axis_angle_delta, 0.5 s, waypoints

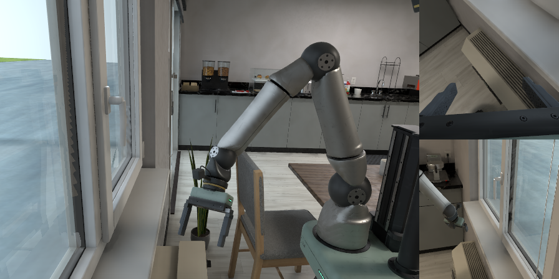R 475 101 985, 26 52 -81, 83 -56 -9, 110. Camera 513 805 1447, -7 -96 -27, -100 6 4

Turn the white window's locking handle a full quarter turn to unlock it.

position: 0.6 -0.7 2.2; rotation: -0.59 -0.71 0.39 9.9
